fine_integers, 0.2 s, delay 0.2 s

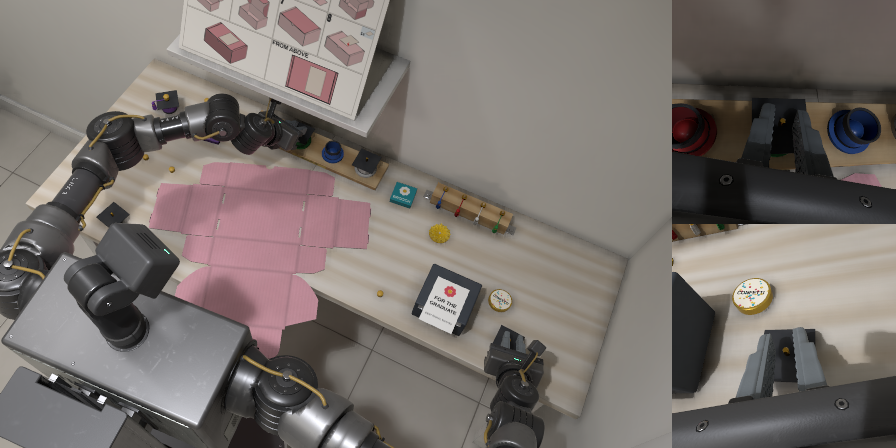R 428 -636 824, 82 6 -57, 7 -100 0, 19. L 754 22 859, 73 -22 -64, -29 -96 0, 19. Camera -146 -412 2138, 46 16 -87, 38 -93 3
42850,-63560,82430,-27522,-921,-14365,1857,75362,2240,85872,27087,-3947,12637,1892

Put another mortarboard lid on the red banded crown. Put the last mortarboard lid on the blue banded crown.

43182,-63413,81833,-27527,-924,-14358,1857,71014,7205,86995,26810,-4637,12612,1893
